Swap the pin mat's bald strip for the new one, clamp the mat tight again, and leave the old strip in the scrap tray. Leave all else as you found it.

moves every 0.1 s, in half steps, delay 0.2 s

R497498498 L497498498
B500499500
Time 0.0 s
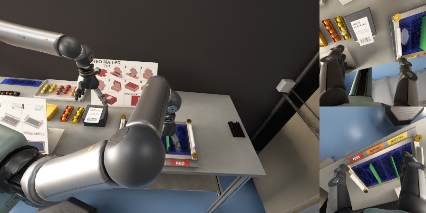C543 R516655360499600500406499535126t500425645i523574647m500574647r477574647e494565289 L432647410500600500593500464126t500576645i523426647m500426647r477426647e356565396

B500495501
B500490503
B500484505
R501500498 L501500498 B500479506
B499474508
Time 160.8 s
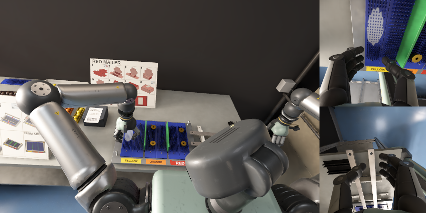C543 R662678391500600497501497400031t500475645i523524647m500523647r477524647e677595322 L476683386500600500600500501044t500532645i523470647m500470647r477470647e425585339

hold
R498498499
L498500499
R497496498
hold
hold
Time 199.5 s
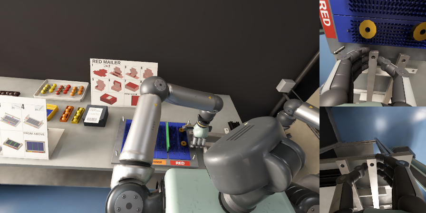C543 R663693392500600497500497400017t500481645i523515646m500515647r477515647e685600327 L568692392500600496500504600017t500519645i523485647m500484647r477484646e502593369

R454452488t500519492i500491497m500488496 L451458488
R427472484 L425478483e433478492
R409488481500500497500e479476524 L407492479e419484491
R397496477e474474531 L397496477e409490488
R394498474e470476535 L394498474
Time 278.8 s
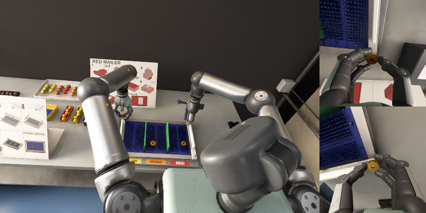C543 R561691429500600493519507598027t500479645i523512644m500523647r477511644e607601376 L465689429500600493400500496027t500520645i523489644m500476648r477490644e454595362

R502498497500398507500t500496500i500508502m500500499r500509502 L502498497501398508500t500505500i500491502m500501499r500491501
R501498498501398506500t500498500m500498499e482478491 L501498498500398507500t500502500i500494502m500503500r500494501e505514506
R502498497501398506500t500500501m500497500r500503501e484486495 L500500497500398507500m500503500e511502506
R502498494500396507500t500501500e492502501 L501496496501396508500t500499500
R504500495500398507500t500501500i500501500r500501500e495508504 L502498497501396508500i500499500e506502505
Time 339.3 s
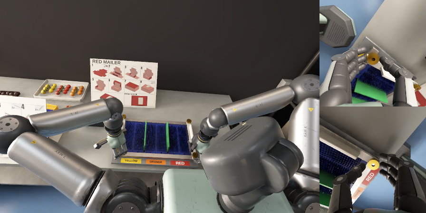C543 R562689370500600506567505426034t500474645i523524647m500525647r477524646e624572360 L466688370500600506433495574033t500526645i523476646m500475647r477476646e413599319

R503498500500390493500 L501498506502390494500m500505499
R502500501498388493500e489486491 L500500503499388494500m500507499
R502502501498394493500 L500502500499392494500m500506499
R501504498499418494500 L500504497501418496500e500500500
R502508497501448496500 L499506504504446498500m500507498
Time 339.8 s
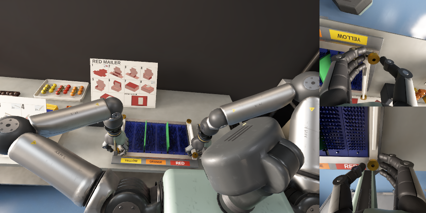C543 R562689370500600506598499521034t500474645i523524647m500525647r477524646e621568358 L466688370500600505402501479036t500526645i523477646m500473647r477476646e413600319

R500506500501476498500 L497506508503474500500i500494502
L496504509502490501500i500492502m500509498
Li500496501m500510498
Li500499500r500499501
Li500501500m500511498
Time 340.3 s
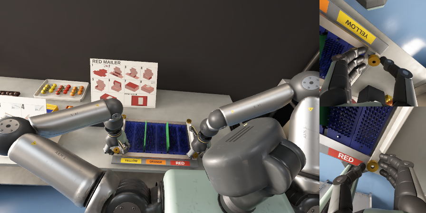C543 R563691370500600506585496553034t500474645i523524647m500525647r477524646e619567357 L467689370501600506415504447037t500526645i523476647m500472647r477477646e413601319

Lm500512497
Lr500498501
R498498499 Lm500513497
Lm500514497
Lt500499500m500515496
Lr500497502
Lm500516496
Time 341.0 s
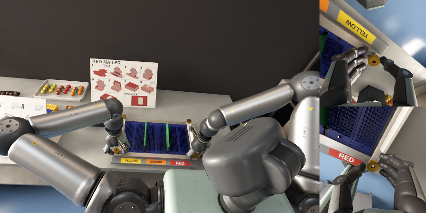C543 R562691370500600506585496553034t500474645i523524647m500525647r477524646e618567357 L467689370501600507415504447037t500526645i523476647m500472647r477477646e413601319

Rt500503500i500497500m500496500r500498500 L494502501499502502500t500500501i500503500m500505499r500501501
R500498497499504502500t500505500i500495500m500494500r500496500 L493502500499504502500t500501500i500505500m500502499r500504500
R498498496499508502500i500495500r500496500 L493502500499506502500t500500499i500505500r500504500
R497500498500510500500t500505500i500495500m500499499r500496500 L493504500499508502500t500500499i500505500m500502499r500505500
R497500498500512500500t500505500i500495500m500499499r500496500 L492504497499512502500i500505500m500502499
R497500498502516501500r500496500 L492502497500516503500i500500499r500505500
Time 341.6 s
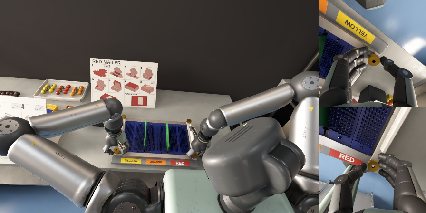C543 R562690370500600506586497551028t500476645i523521647m500522647r477522646e619568357 L466689370501600507414504449038t500527645i523479647m500471647r477477646e413601319

R497498498500530503500t500511496i500494498m500491498r500495499 L494504495499530504500t500501500i500501499m500501499r500505500
R500498497499552504500t500524489i500488495m500482495r500489496e502504504 L495504496498554506500t500498500i500504499m500502500r500501500
R501500498501576506500t500529483i500485493m500477492r500486494 L498504496498576506500t500495499i500508498m500504499r500501499
R501498498502594507500t500524487i500490496m500478493r500490496 L498504496500596507500i500510498
R504498498502608507500t500521490m500476493 L498504496501610508500t500495499e505494504
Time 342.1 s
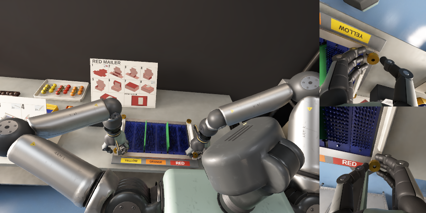C543 R561691370500600506595498532024t500483644i523514646m500524647r477516646e619568358 L466689371501600507405503468038t500527644i523476647m500471647r477482646e413601318

R506498499501610508500t500517492i500501501m500479494r500500501e511516509 L501504496498612509500t500496499i500505499m500504500r500501500
R505498496501610508500t500514494i500503502m500480495r500503502 L500504493498614509500t500496499m500506500r500502500
R504500495501612508500t500512495i500504502m500482495r500504502 L499504492500614510500t500496499i500502500m500509499
R502500494501610508500t500510496i500504502m500484496r500504502e514516508 L499506494501614508500t500496499i500502500e504496505
R502500494501610511500t500508497i500504502m500486497r500504502 L502504497500614507500t500494498i500504499m500507499r500501500
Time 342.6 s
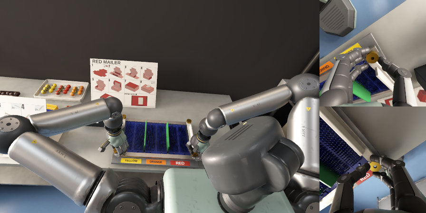C543 R562691371500600507581504441022t500485643i523503641m500525647r477505642e621572361 L466689372501600506418497557035t500521643i523484645m500468646r477483646e413600319

R502498494501610511500t500507498i500504502r500504502e514516508 L504502495501614508500t500494498i500504499e505492506
R502500494501612508500t500507497i500504501m500488497r500504501 L502502494501614508500t500493498i500504499m500506499r500498502
R499500494501614508500t500507497i500503501 L502502494500616507500t500493498i500504500m500507499
R499500494501610508500t500506498i500503501m500490498r500503501e507514508 L502504494500614507500t500493498m500509499r500498503e504494505
R501500496503612510500t500508497i500501500m500490497r500501500 L500502493501616508500t500491497i500503499m500510498
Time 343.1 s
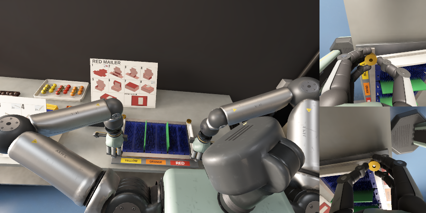C543 R563691371500600507477507403023t500482645i523509644m500523647r477511645e625577363 L466689371500600507521493597025t500517642i523489645m500475646r477491643e413599319

R499500494503612510500t500512496i500499500m500488497r500499500 L499502492501614508500t500490497i500504499m500512497
R498500496501612508500r500498499e507516508 L498504493498614509500i500504499r500499501e503494502
R498500496501612508500t500513495i500498499 L498504493498614509500t500489496r500504498
R498500496503610510500t500512495e505514506 L495504494501614508500t500488496i500503499m500513496
R495500496503610510500t500510496 L495506494501614508500m500514496r500503499
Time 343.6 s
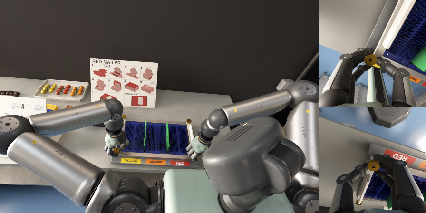C543 R563691370500600507404502472023t500481645i523510645m500522647r477512645e627581365 L467689370501600507596497529023t500516642i523494644m500475647r477490645e414598319

R495500496501590508500i500501500r500501500 L494506495500592507500t500487496i500502499e505492504
R496500499501548506500 L494506498498550506500t500487495i500502499m500515495r500502499e504494508
Lt500486495i500502499m500516495r500502499
R497500500500500500500 Li500503499m500517495r500502499
Rt500511496i500499500m500486495r500498500 L494506501502502501500r500502500
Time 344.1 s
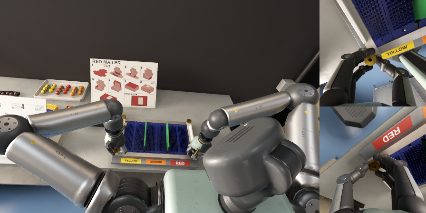C543 R563691369500600508415496552023t500483644i523510644m500523648r477512645e629584367 L467689369501600507586503449022t500515642i523496643m500475647r477495643e414597318

Rt500512496i500498500m500485495 Li500501500r500501500
Lt500488496r500500501
R496498499t500507498i500499500m500492498r500500499 Lt500493498m500509498
R496498499500496500500t500501500i500501500m500499500r500501500 L493506500502498501500t500499500m500501500r500500499
R494496501500494500500t500499500i500502500m500501500r500502500 L492504501502494501500t500501500i500499500m500499500r500500499
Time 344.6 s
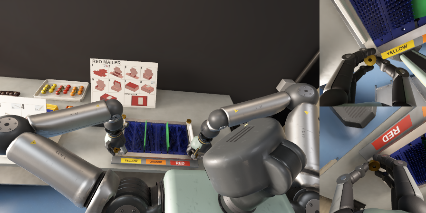C543 R563691369500600507415496553022t500483644i523509644m500523648r477511645e628584367 L467689369501600507585503448022t500515642i523498643m500475647r477497643e413598318

R494496501500490500500i500503500r500502501 L492502501500492500500r500499500
R494494501501476498500t500500499m500501499r500503500 L494500501500480500500t500501500i500498500m500499500r500498501
R496492502500456497500t500500499i500503500m500502500r500503500e495486494 L494498501500458500500i500498500m500498500r500497501e503492502
R496492502499432494500t500498499i500505500m500505500r500505500 L497498500501434498500t500502500i500495500m500495500r500495500
R497494500500408493500t500496499i500510501m500504499r500508501 L500498500501410496500t500506501i500488502r500487502
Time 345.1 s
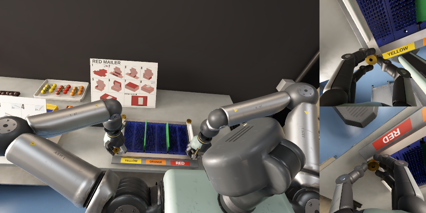C543 R562690369500600507410497544027t500479645i523511644m500524648r477512645e628583366 L466688370501600507590502457027t500518643i523497643m500474647r477496643e413598317

R500496500500392493500t500496499i500510502m500501499r500508502e495486494 L500500497500396493500t500507501i500483503m500498499r500484503e500502500
R501498498499386492500i500508502m500498499r500507502 L501498498500388493500t500508501i500485503m500501499r500486503
R502500497499390492500t500499500i500505501e492486494 L502498497502390494500t500506501i500490502m500502499r500491502
R502500497499390492500m500498500 L504498498502390494500t500502501i500494501m500503500
R504498498500390490500t500501501 L504498498500390493500t500499501e502500504
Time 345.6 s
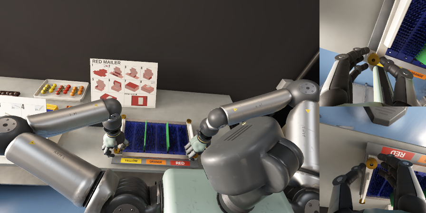C543 R562689370500600507408503461036t500474644i523521646m500527647r477522646e627579365 L465688370500600507592497539038t500526644i523482645m500470647r477481645e413598317

R504498498499390492500m500499500r500501500 L504498498500390493500t500497500m500503500
R502498497499390492500e494486491 L503498500500392493500t500497500m500503500r500499500
R503500500499388492500 L503498500500388493500e502498504
R501500498499388492500 L503498500500388493500
R503500500500390493500e492486491 L503498500500388493500
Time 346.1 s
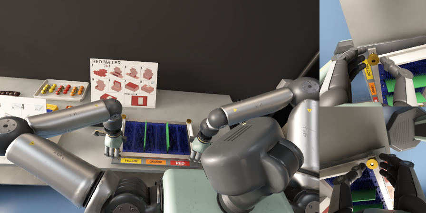C543 R562689370500600507489507401033t500474645i523524646m500525647r477524647e625575362 L466688370500600507512493599035t500527645i523476646m500474646r477477646e413599318

R503498500500390493500 L501498498500388493500
R503496500500388490500 L501498498500390493500e504500505
R502498497500388490500 L501498498500390493500
R501500498499390492500e489486491 L502498504500388493500
R502502501499392492500 L504498511503388492500m500506499
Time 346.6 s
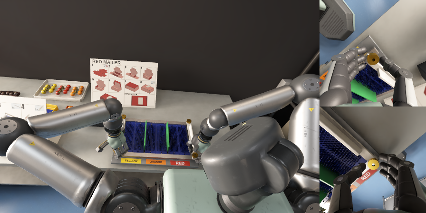C543 R562689370500600507581504442033t500474645i523524646m500525647r477524647e623571360 L466688370500600507419496558035t500526645i523476646m500473647r477476646e413600318

R502502504499390492500 L504498521505386494500m500507499e504498505
R502506507499404492500 L500500533506400495500m500507499r500505499e505496506
R500510507499434494500 L494502541508426499500m500505499r500507499e502500507
R498512509498462496500 L488504546510452500500r500509499e502500504
R496508509498484499500 L481504548509474502500m500499500r500510499
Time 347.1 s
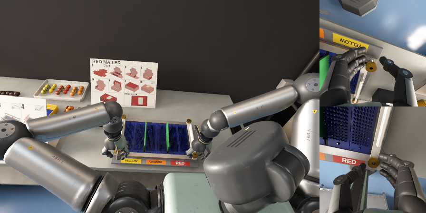C543 R563689368500600508592497538033t500474645i523524646m500525647r477524647e619568357 L467689364501600503406502466031t500526645i523476646m500477647r477470647e413601318

Lm500496501r500510500
R494502508498504499500 L494506508500500500500t500501500m500493501 B500500500
Lm500491501
Lm500490502r500509499
Lm500496501
